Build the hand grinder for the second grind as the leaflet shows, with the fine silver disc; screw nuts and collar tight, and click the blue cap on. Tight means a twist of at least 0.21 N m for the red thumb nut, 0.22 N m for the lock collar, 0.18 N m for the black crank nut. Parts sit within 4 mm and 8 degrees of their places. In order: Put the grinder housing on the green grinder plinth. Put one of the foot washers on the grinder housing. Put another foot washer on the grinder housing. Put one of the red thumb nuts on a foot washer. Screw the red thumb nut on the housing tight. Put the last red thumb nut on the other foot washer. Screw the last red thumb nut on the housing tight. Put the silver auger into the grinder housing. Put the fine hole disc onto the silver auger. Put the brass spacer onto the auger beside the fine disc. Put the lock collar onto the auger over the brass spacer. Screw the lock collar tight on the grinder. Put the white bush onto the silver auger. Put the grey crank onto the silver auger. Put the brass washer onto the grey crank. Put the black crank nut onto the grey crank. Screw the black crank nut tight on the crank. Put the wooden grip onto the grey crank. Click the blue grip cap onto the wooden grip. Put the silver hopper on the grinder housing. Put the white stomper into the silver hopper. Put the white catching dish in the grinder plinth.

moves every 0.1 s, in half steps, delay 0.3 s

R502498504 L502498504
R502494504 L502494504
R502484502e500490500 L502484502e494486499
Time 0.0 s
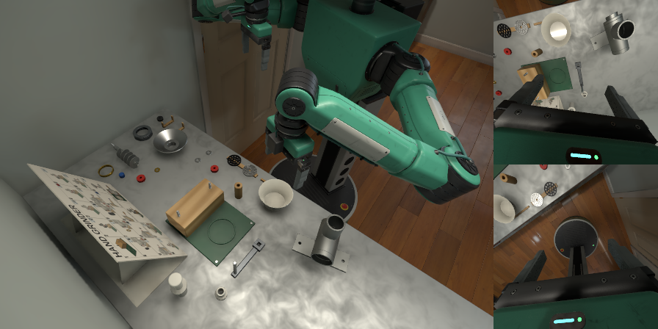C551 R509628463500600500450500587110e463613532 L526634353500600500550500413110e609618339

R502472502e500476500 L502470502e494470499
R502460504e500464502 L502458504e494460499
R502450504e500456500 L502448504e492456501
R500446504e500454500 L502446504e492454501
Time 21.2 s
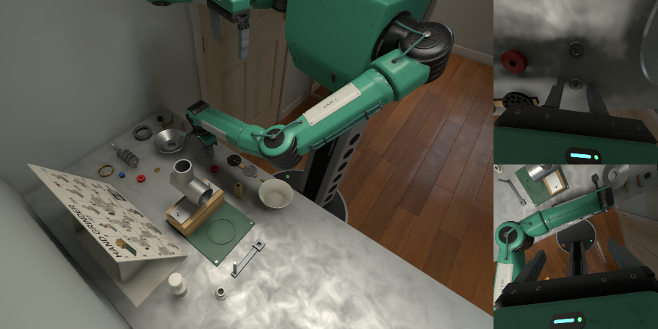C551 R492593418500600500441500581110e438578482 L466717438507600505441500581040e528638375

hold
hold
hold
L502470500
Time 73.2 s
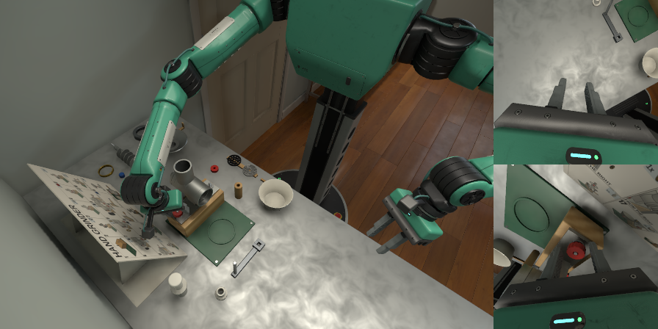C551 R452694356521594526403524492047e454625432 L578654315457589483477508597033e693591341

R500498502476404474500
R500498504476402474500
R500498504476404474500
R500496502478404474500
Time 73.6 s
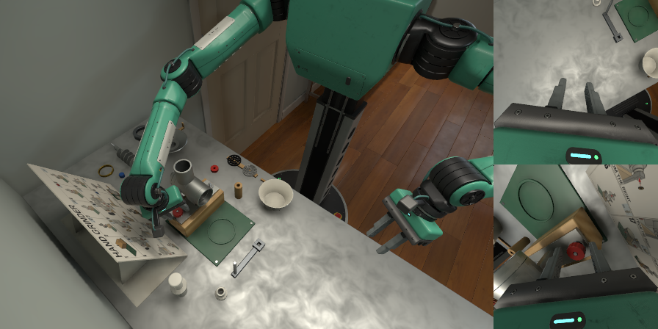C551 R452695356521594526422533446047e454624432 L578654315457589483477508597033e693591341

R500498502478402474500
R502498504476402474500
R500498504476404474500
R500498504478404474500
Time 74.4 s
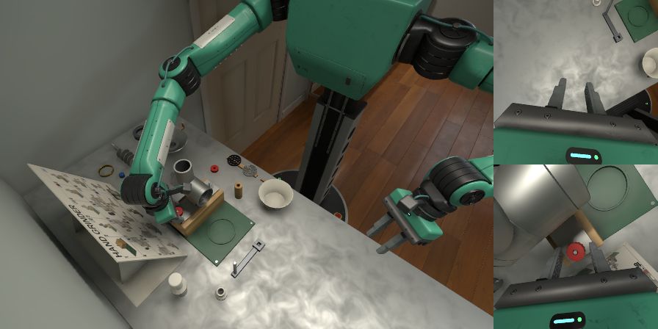C551 R452694356521594526557510419047e454622432 L578654315457589483477508597033e693591341

R500498504476402474500
R500498502478404474500
R500498502478404474500
R502498502477402472500
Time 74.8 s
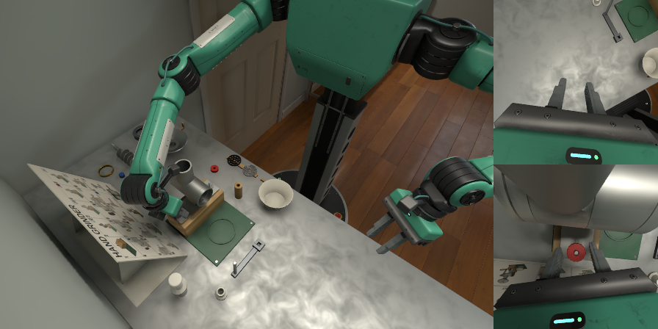C551 R452695356521594526596484479047e453622432 L578654315457589483477508597033e693591341

R500498504477402472500
R500498504476402474500
R500498504476402474500
R500498504478404474500
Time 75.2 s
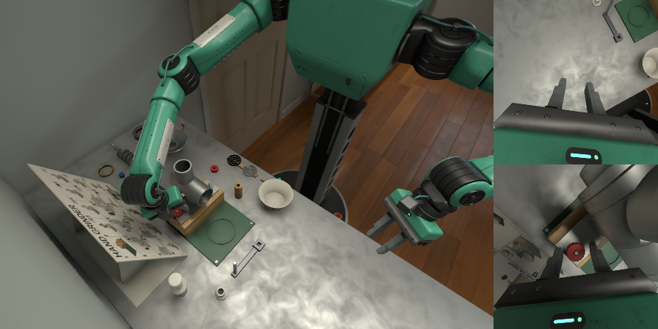C551 R452695356522594526580467550047e453621432 L578654315457589483477508597033e693591341

R500498502478404474500
R502498502478402474500
R502498504477402472500
R500498504478410474500
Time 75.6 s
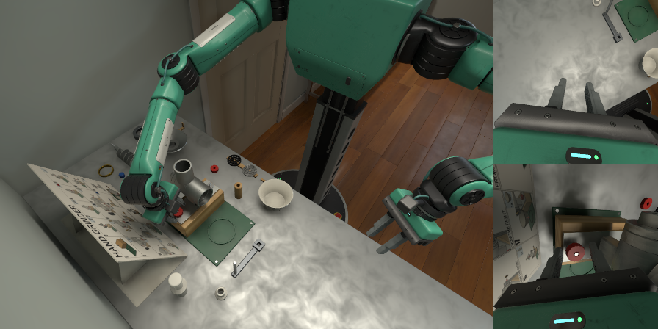C551 R452694356521594526519470594047e453621432 L578654315457589483477508597033e693591341

R500498504487444485500
R500498504496478496500
hold
R502498502500500500460
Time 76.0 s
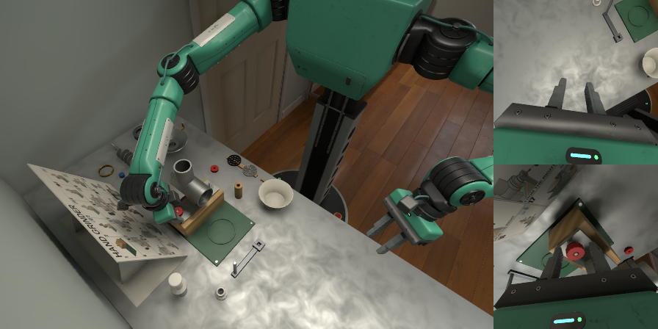C551 R452694356522594526459485590047e453620432 L578654315457589483477508597033e693591341

R502498502500502500460
R500498504500502500460
R500498504500500500490
R500498504502506502490
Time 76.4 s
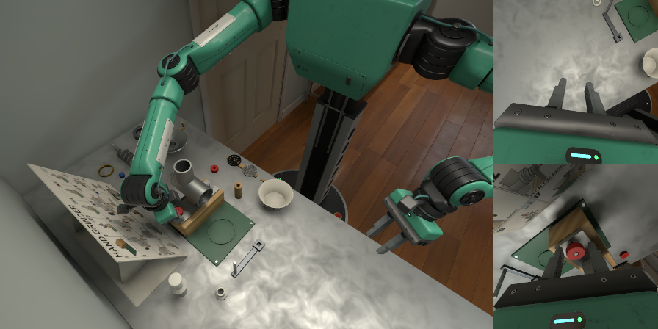C551 R452694355521594526456485588031e453620431 L578654315457589483477508597033e693591341

R500498504509540511490
R499498506518578522500
R499498506524594526500
R499498506525598529500
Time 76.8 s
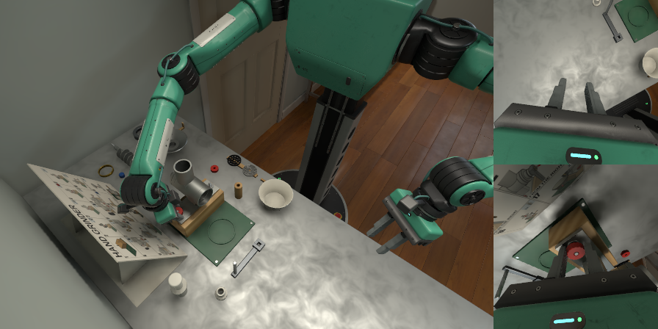C551 R452694355522594526467482593031e453620432 L578654315457589483477508597033e693591341

R499498506526598527500e511508491
R499498506524598526500
R499498506524598526500
R499498508526598527500
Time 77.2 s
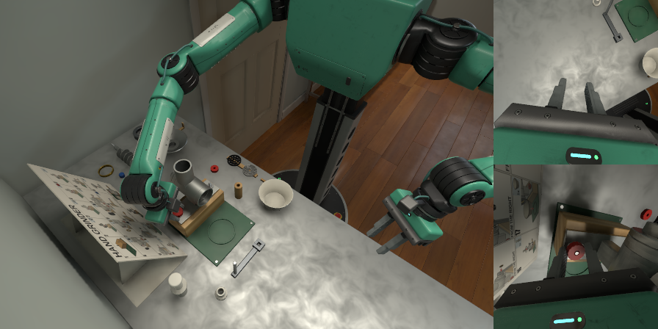C551 R452694355522594525540468586031e453621432 L578654315457589483477508597033e693591341

R499498506524598526500
R501498506523598528500
R501498506523598528500
R499498506523596528500
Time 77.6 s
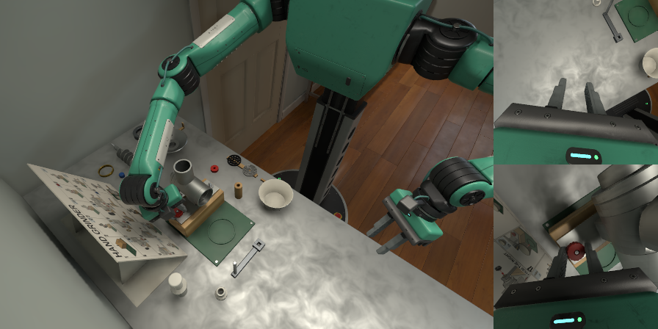C551 R452695355523594526591470530031e453622432 L578654315457589483477508597033e693591341

R499498506523596528500
R499498506523598528500
R499500506523598528500
R499500506524598526500
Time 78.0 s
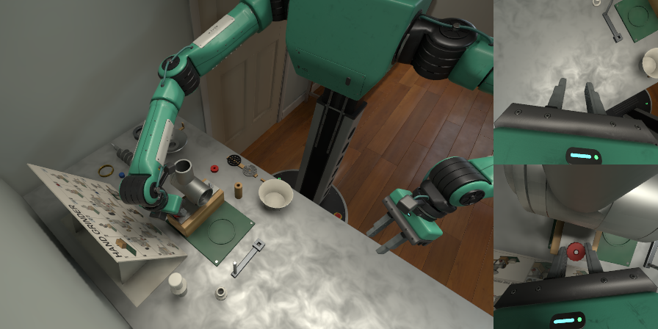C551 R452694355522594525590491457031e453622432 L578654315457589483477508597033e693591341

R499500506525598529500
R499500506527598529500
R499500506527598529500
R499500506528598527500
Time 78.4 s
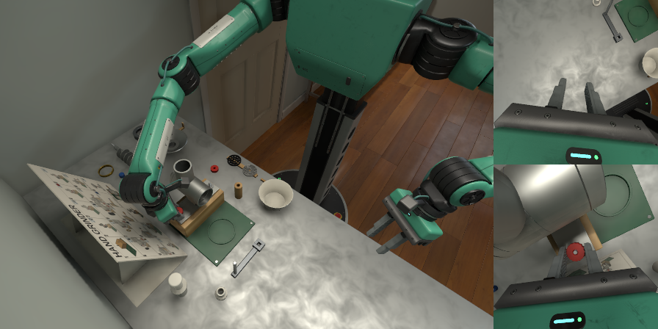C551 R452694355522594524538514408031e453623433 L578654315457589483477508597033e693591341

R499500506526598527500e513508489
R499500506526598527500
R499500506526598527500
R499500506524598526500
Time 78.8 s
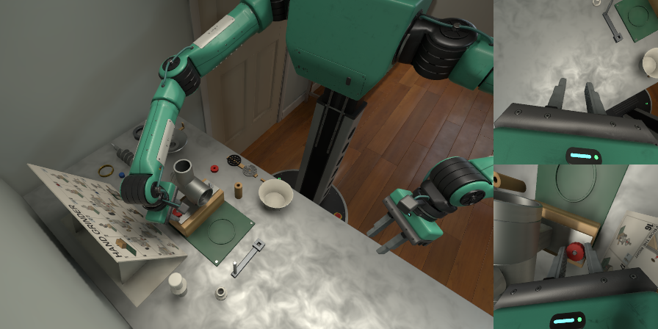C551 R452695355521594525464531412031e453623433 L578654315457589483477508597033e693591341

R499498506522596526500
R500498504522590526500
R500498504514556517500
R500498504505522509500
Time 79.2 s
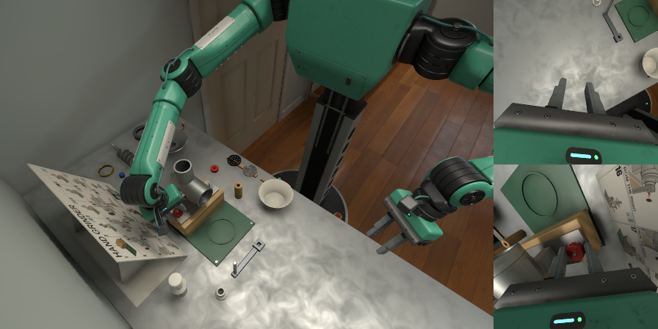C551 R452695355522594526411530466031e454624432 L578654315457589483477508597033e693591341

hold
hold
R500498504500498502516
hold
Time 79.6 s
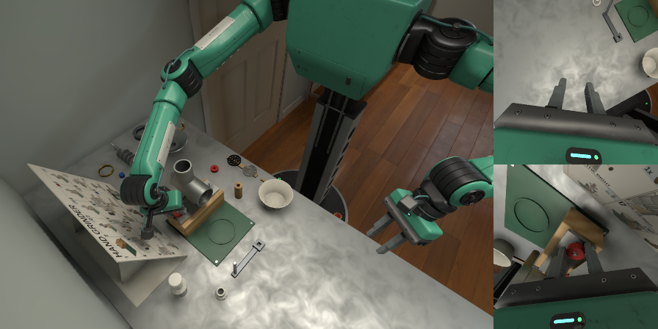C551 R452695355522594526403525492031e454624432 L578654315457589483477508597033e693591341

hold
hold
R500498504498494498500
R500498504489460489500
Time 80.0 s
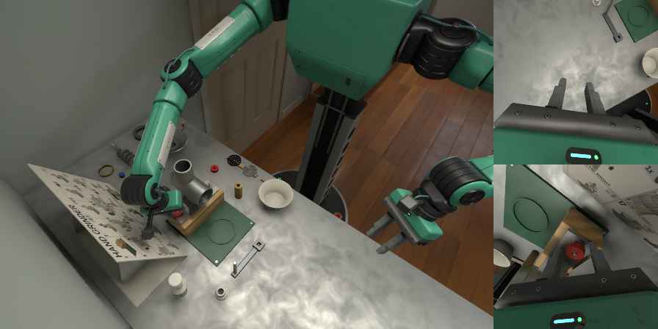C551 R452695356521594526403524492047e454624432 L578654315457589483477508597033e693591341

R500498504482424478500
R502498504478406474500
R502498502476402474500
R500498502476402474500
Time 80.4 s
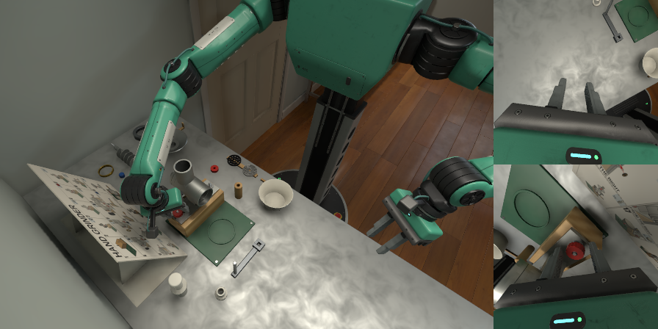C551 R452695356521594526412530463047e454624432 L578654315457589483477508597033e693591341

R500496504478404474500
R500496504478404474500
R500498504476402474500
R500500504477402472500
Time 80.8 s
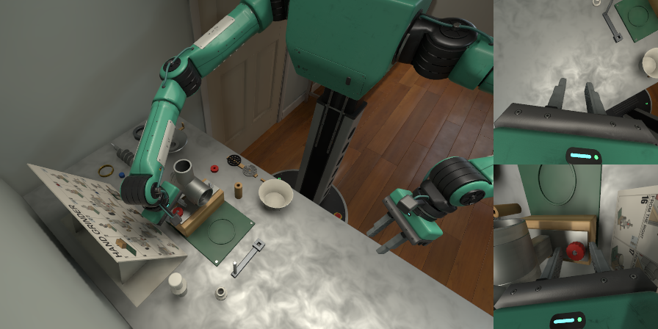C551 R452695356521594526467532411047e454623432 L578654315457589483477508597033e693591341

R502498504479402472500
R502498502478402474500
R500498502476402474500
R500498502476402474500
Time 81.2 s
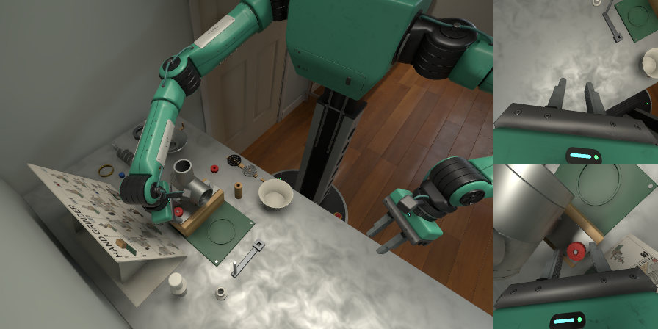C551 R452695356522594526541516410047e454622432 L578654315457589483477508597033e693591341

R500498504476402474500
R502498504476402474500
R500498504477402472500
R500498502479402472500
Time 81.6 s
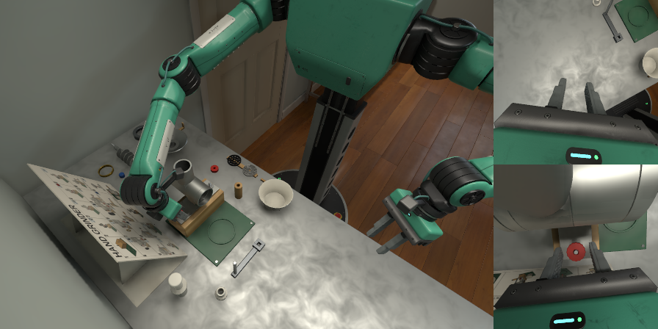C551 R452695355521594526591490461047e453622432 L578654315457589483477508597033e693591341

R500498502478402474500
R502498502476404474500
R500498504476404474500
R500498504477402472500
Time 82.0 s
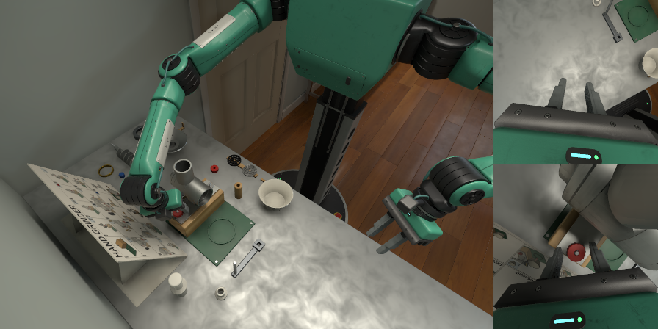C551 R452695355521594527593472525047e453621431 L578654315457589483477508597033e693591341

R500498504479402472500
R500498504478402474500
R500498502476402474500
R500498504477402472500
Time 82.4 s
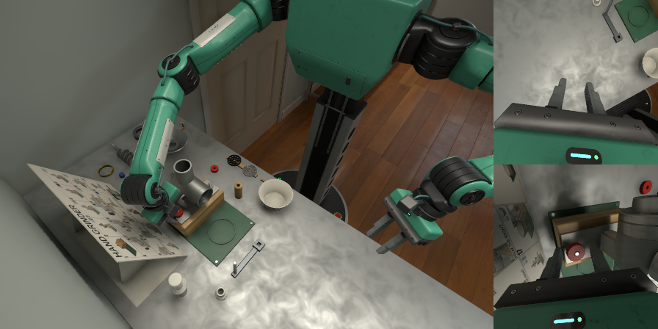C551 R452695356522594526536467587047e453621431 L578654315457589483477508597033e693591341

R502498504480410474500
R502498504487444485500
R500498504494480495500
R500498504
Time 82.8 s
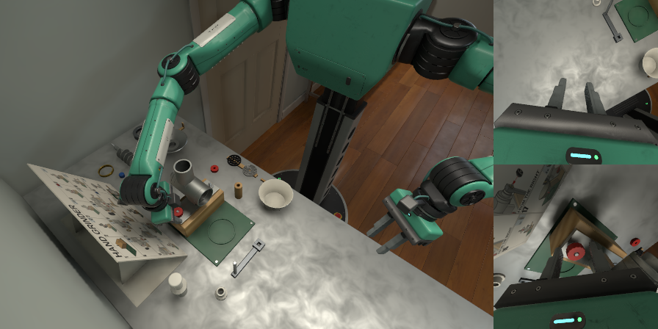C551 R452695356522594526464482592047e453620431 L578654315457589483477508597033e693591341

R500498504500500500460
R500498502500500500460
R500498502500500500463
R500498504
